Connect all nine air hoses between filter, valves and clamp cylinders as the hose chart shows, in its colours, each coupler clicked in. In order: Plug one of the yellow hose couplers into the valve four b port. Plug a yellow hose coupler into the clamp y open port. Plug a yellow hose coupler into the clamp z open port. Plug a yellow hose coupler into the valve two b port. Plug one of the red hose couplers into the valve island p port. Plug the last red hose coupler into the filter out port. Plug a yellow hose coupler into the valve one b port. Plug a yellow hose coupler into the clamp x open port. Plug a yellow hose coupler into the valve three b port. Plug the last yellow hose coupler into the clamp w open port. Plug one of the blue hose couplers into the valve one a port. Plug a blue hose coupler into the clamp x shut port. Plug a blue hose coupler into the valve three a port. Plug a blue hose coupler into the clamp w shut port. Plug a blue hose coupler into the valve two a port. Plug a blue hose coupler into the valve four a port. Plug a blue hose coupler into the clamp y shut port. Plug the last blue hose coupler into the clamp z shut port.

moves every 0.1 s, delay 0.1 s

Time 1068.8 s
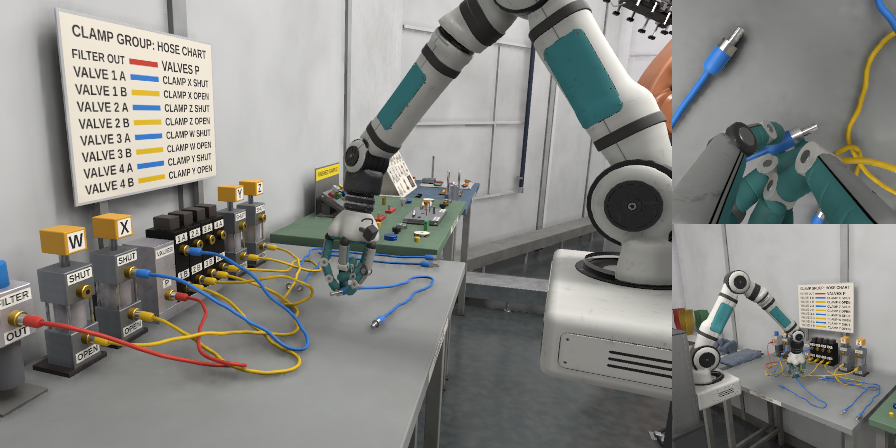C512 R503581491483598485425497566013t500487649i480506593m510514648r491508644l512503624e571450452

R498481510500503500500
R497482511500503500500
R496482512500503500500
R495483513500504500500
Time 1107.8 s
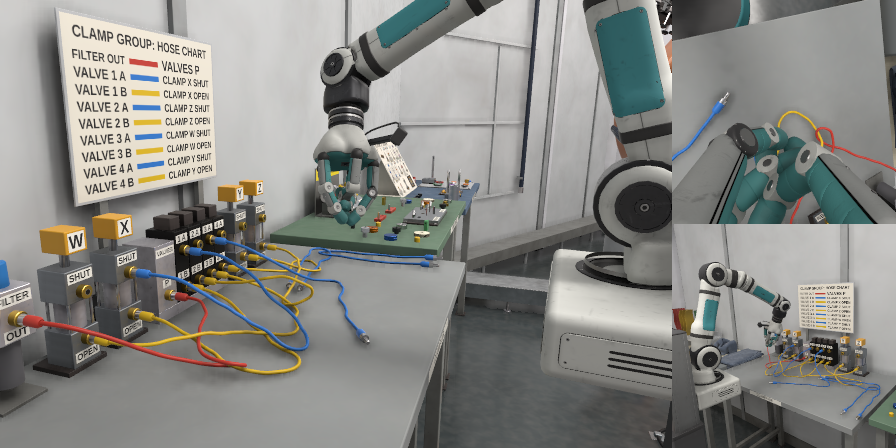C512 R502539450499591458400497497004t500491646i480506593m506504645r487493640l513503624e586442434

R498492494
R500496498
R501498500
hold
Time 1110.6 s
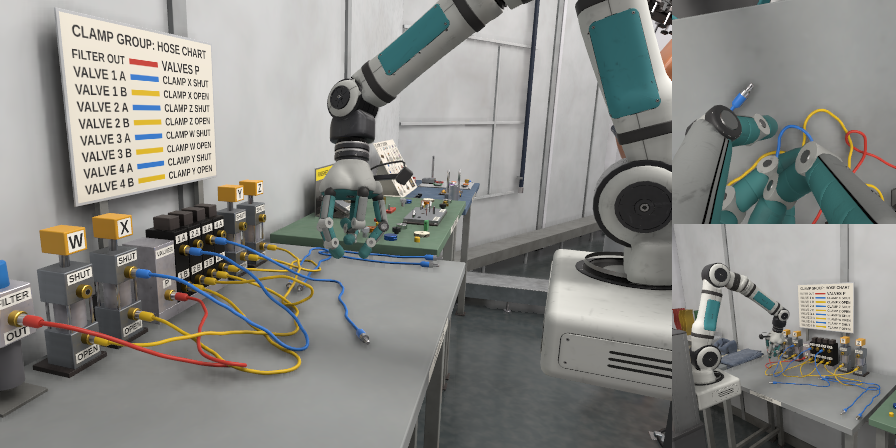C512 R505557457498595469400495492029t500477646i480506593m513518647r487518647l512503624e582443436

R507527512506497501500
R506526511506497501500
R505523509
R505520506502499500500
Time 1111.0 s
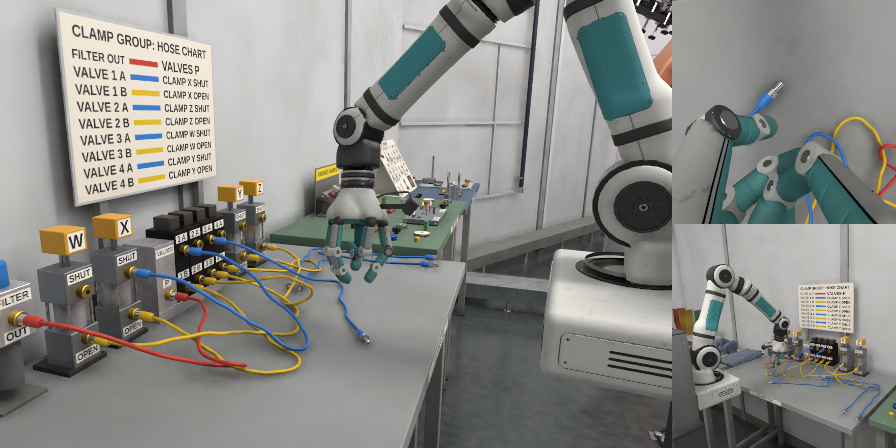C512 R508571463498597478401495486029t500477646i480506593m513518647r487518647l512503624e577445439

R503518504
R502517502
R503517502
R503517502
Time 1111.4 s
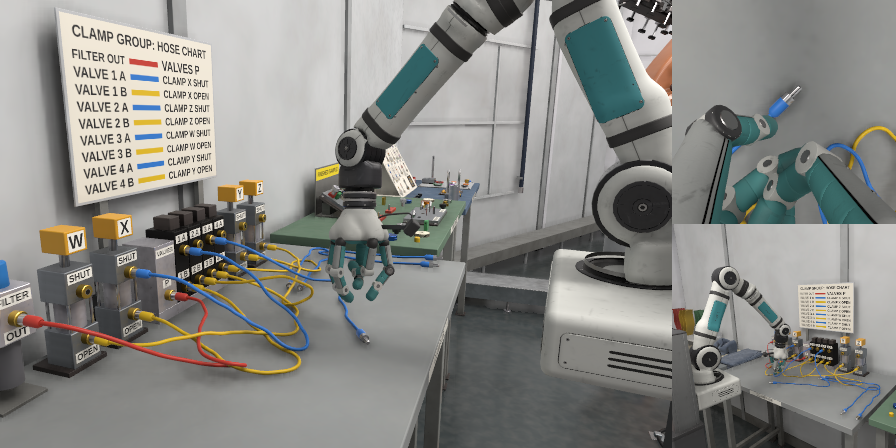C512 R508579464499598479401496485029t500477646i480506593m513518647r487518647l512503624e572447442

R503517502
R502516502
R502512502
R502507501
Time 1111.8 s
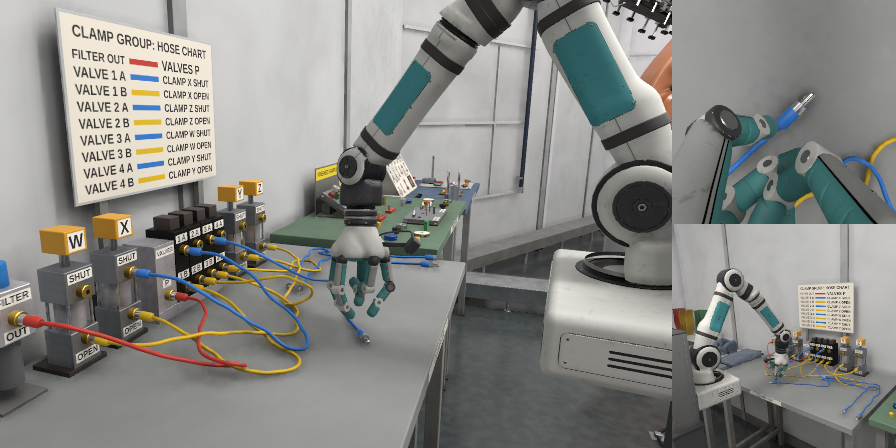C512 R509587465499598479401496485029t500477646i480506593m513518647r487518647l512503624e568450445

R502503500
hold
hold
hold
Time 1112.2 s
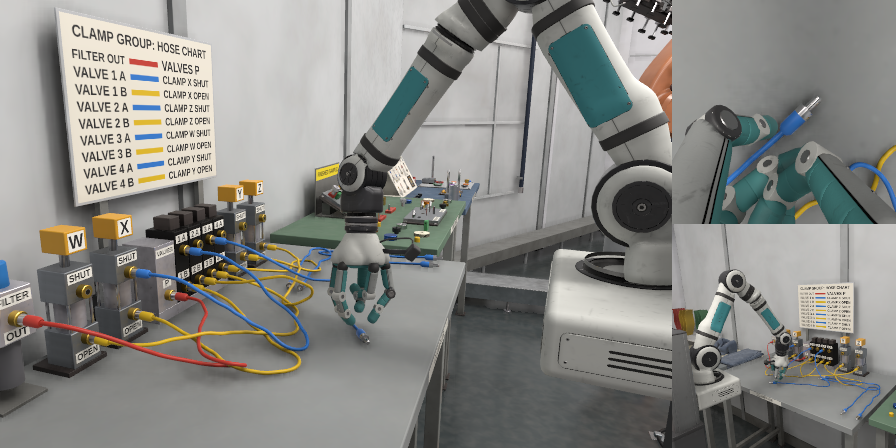C512 R509588465499598479401496486029t500477646i480506593m513518647r487518647l512503624e568450445

R501499499500499501500
R501500497500498501500
R502501494500496500500
R502501493500495500500
R502501492500494501500
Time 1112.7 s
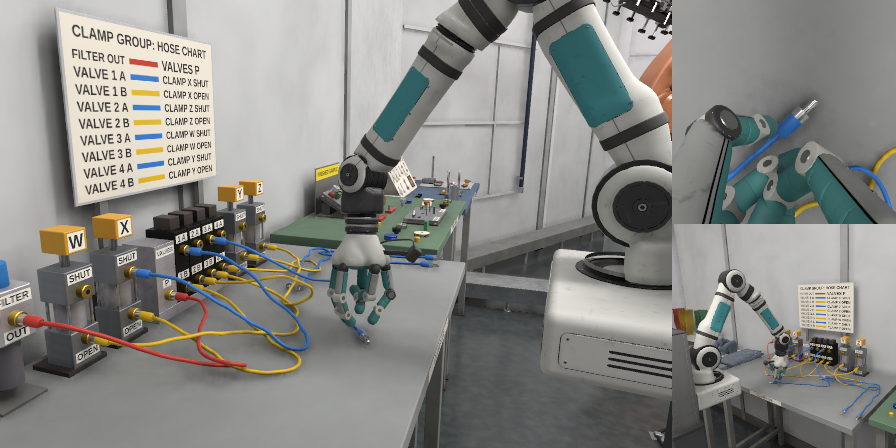C512 R510589463499598479402495481029t500477646i480506593m513518647r487518647l512503624e567450444

R502501492500494501500
R502501494500495501500
R501502496
R501503498499499500500
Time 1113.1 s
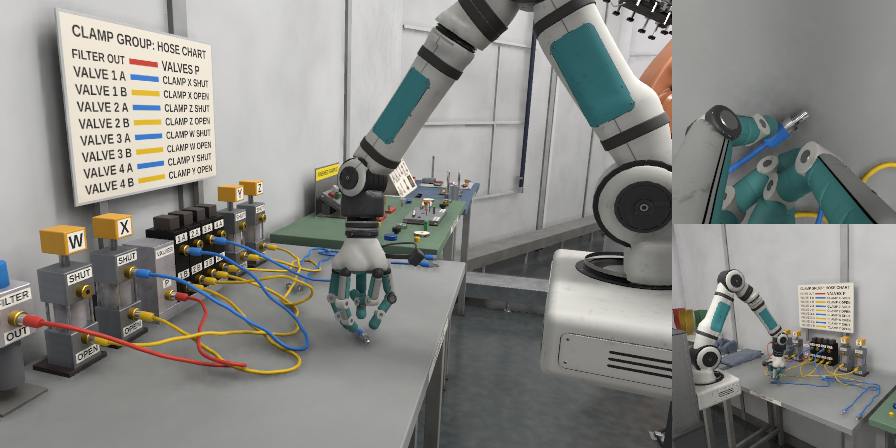C512 R510590460500598479404494474029t500477646i480506593m513518647r487518647l512503624e567450444

R501503500
R501503501
R502503500
R502503500
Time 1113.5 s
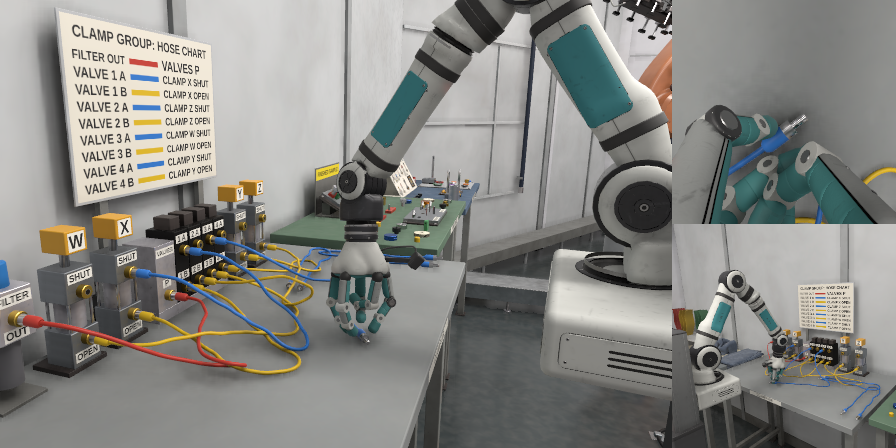C512 R510591460500598478404494473029t500477646i480506593m513518647r487518647l512503624e566450444

R501503500
R501502500
R501501500
hold
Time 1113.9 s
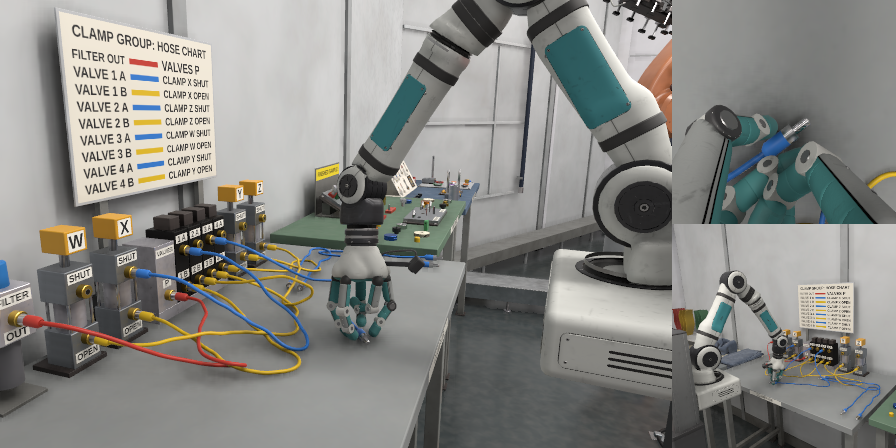C512 R510593460500598478404494473029t500477646i480506593m513518647r487518647l512503624e565451445

R501500501
hold
hold
Rt500510500m495493500
Rr504493500
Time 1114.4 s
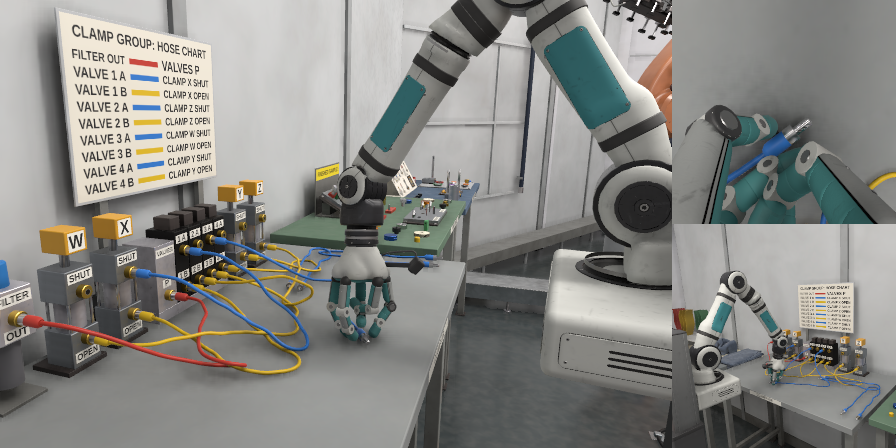C512 R510593460500598478404494473027t500479647i480506593m513517647r487518647l512503624e565451445

Rm495493500
Rm497496500
Rt500504500m495494499
Rt500506498m494492497
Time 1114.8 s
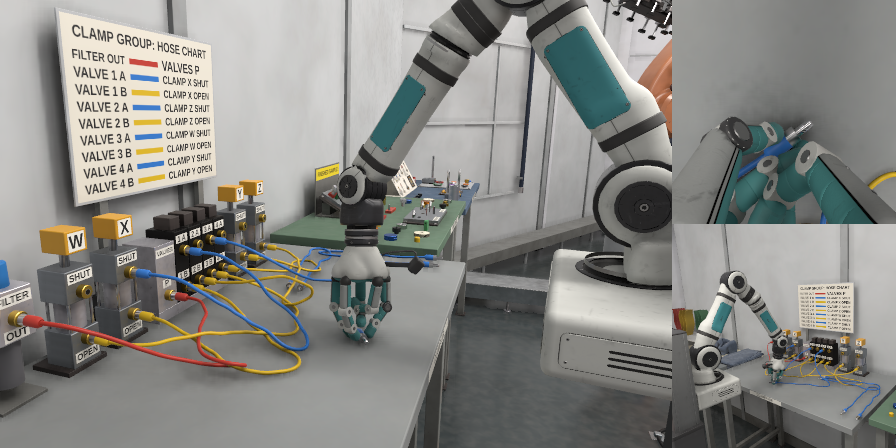C512 R510593460500598478404494473014t500486648i480506593m509512648r490513648l512503624e565451445

Rt500510496m492491495
Rt500514491m492489493
Rt500512492m492489492
Rt500510494m494489493
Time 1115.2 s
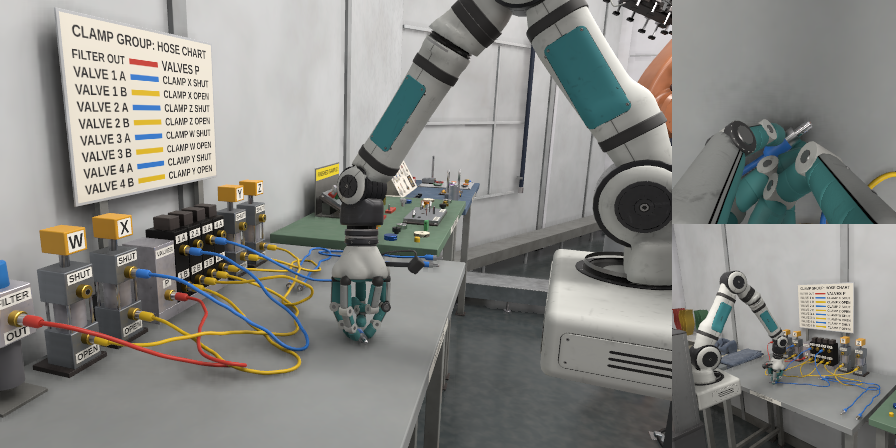C512 R510593460500598478404494473012t500488647i480506593m507512648r490514648l512503624e565451445

hold
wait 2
R502499500
hold
R501498500t500502498m501497498
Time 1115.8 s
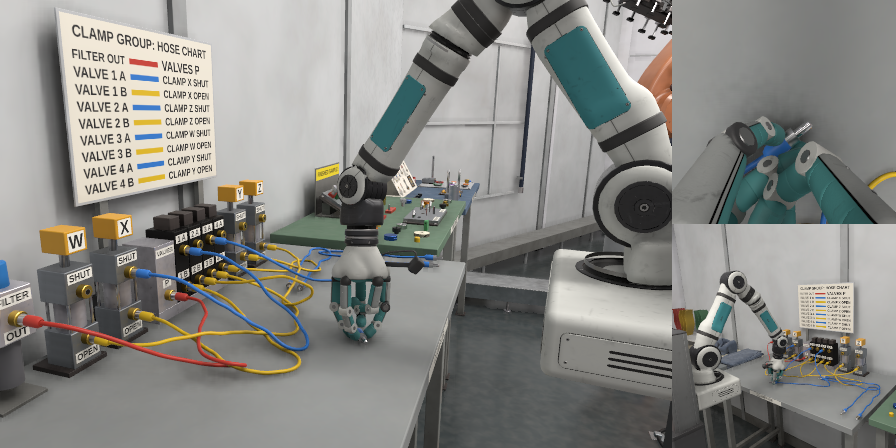C512 R510593460500598478404494473012t500487647i480506593m507512648r490514648l512503624e565451445

R501496500t500498499m501495497
R501494500t500495500m502494496
R501493500t500495500m500492495
R501493500t500499499m499493496r501498500
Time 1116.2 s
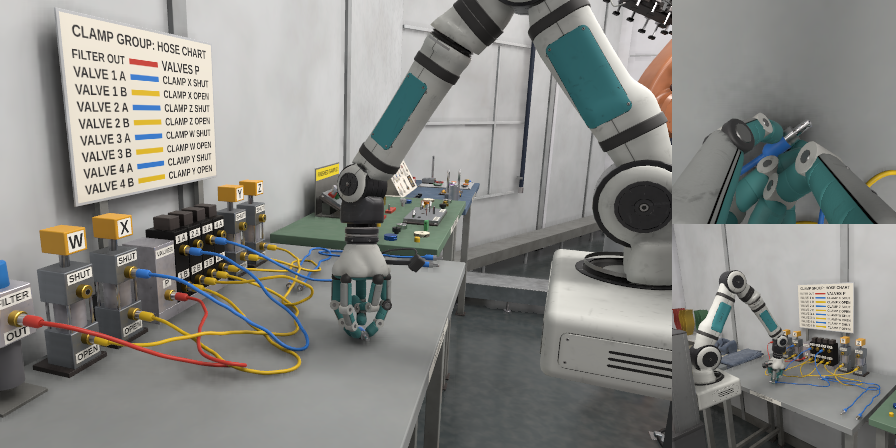C512 R510591460500598478404494473014t500482647i480506593m509509646r491512647l512503624e566450444

R501494501t500504497m497495498
R501495501
R501496500
R501498500m498504502
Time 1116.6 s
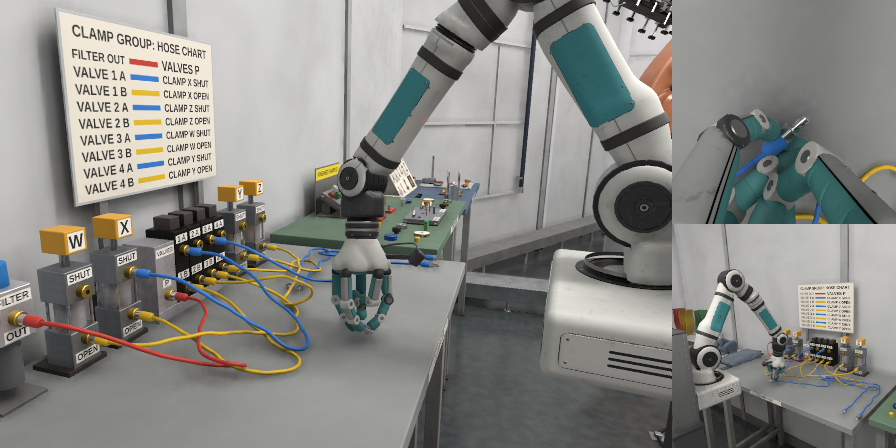C512 R510589460500598478404494473012t500482647i480506593m508507645r492511647l512503624e567450444

Rm497507503
Rm497509503
Rm499505502r501499500
Rm501499500
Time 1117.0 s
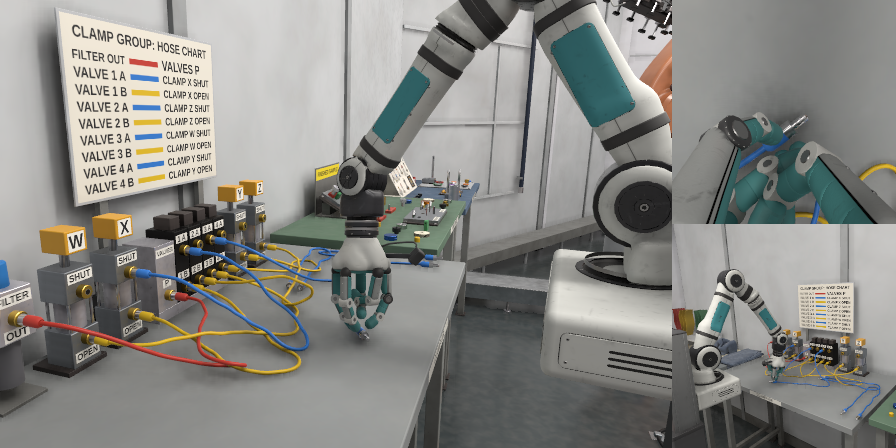C512 R510589460500598478404494473013t500485645i480506593m506514648r491511648l512503624e567449443

Rm501495498
Rm501495498
hold
hold
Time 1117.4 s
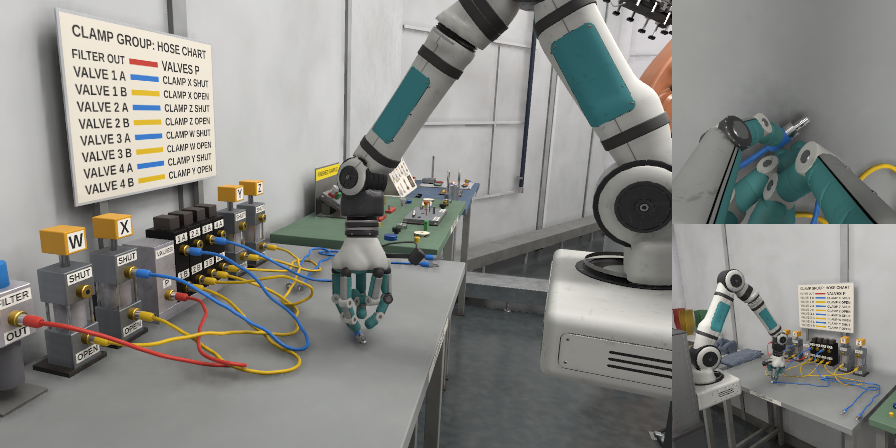C512 R510589460500598478404494473011t500485645i480506593m508511647r492510648l512503624e568449443

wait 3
Rt500495500m505507500r495507500
Rt500492500
Rt500494500m505507500r495507500
Rt500499498r497504499
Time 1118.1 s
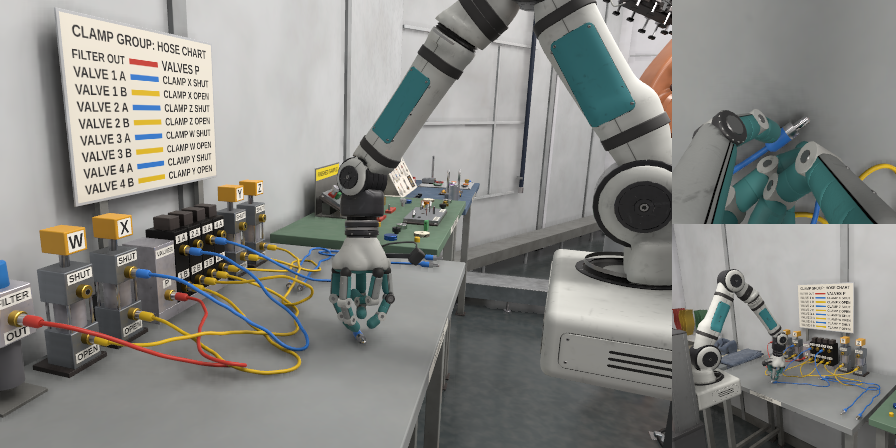C512 R510589460500598478404494473024t500479645i480506593m512516647r488516647l512503624e568449443

Rt500502497r499502499
Rt500503497
Rt500500499
Rt500494505
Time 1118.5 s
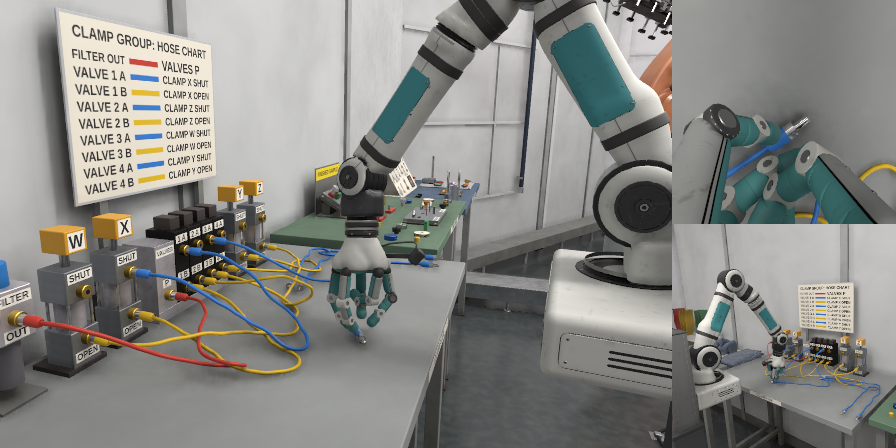C512 R510589460500598478404494473025t500482642i480506593m513518647r487518646l512503624e568449443

Rt500494505
hold
hold
hold
R500501500501501501500
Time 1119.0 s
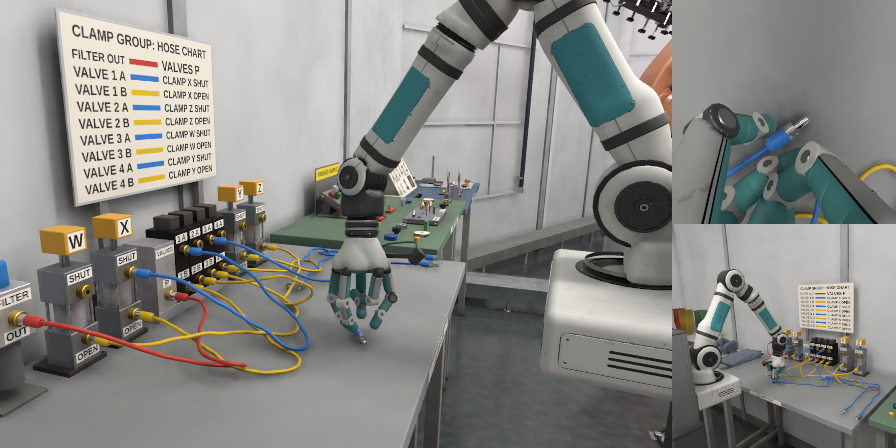C512 R510589460500598478404494473029t500476646i480506593m513518647r487518646l512503624e568449443

R499502499502501501500
R498503499502502500500
R498504499502503500500
R499504499
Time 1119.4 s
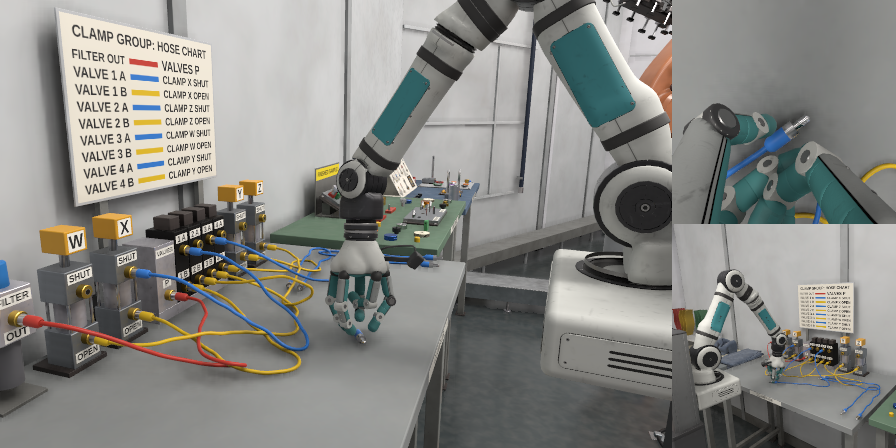C512 R509591460499598481403494476029t500476646i480506593m513518647r487518646l512503624e566450443

R500504499501501500500
R500503500
R501503501
R502502501
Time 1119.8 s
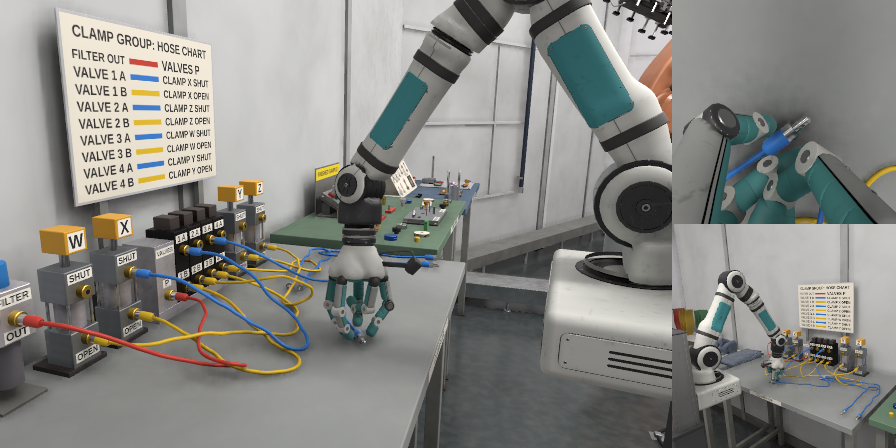C512 R508593459499598482403495477029t500476646i480506593m513518647r487518646l512503624e565450443

R501501501
R501500500
hold
hold
hold
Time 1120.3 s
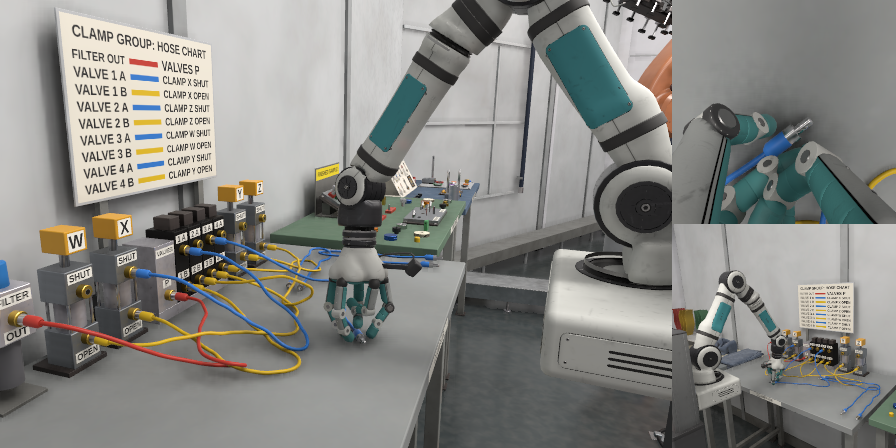C512 R508593459499598482403495477029t500476646i480506593m513518647r487518646l512503624e565451443

hold
R501500501
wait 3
Rt500501499
Rt500502500m496495500r503495500
Rt500513499r504495500
Rt500508501r505493500
Rr505493499
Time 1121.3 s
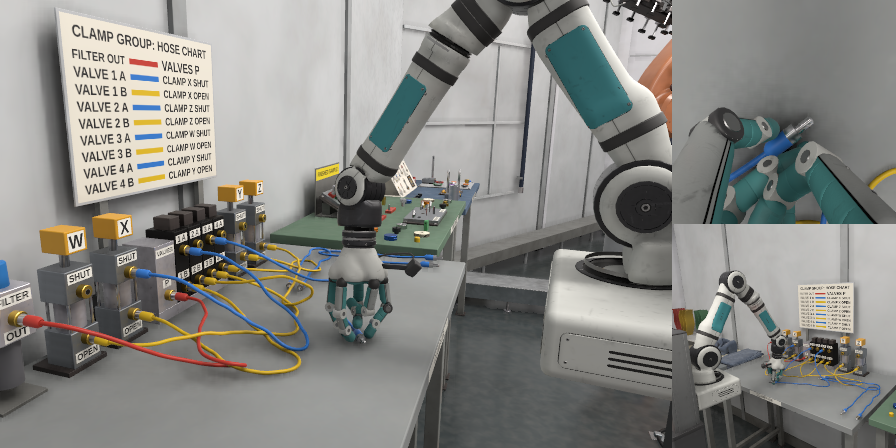C512 R508593460499598482403495477016t500485646i480506593m510514647r490513647l512503624e565451444

Rt500499501r505493500
Rt500499500r503495499
Rt500500498r502497498
Rt500503496r498501499
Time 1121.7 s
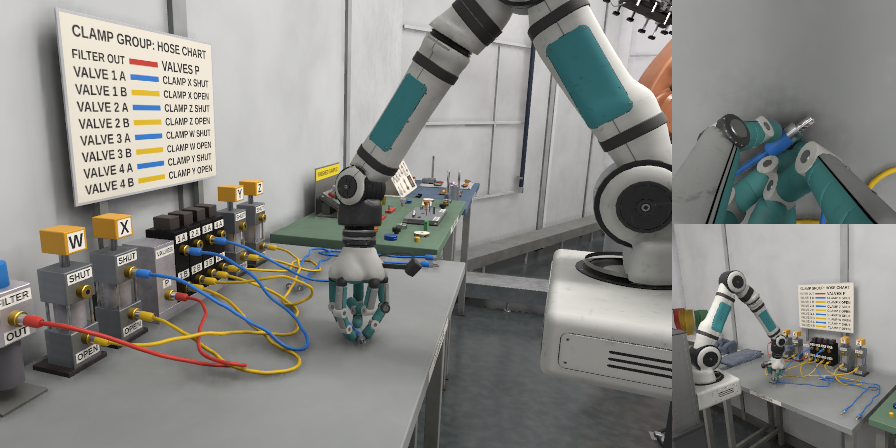C512 R508593460499598482403495477014t500483647i480506593m509513647r493510647l512503624e565451444

Rt500504496r494506500
Rt500507495r494506500
Rt500509493r494506500
Rt500510493m501499499r495504500
